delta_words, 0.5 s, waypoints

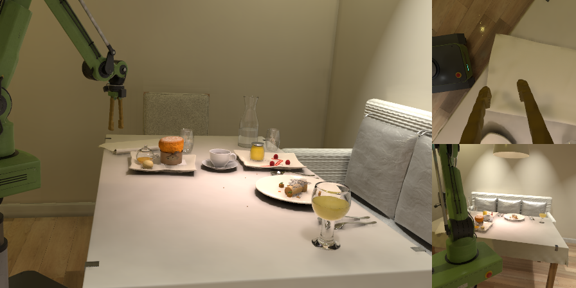R -428 393 1986, 0 100 0, 49 0 87, 48. Camera 499, 1 22 98, 100 -6 0

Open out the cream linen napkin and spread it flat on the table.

R left 1 down 81 near 1 cw 23
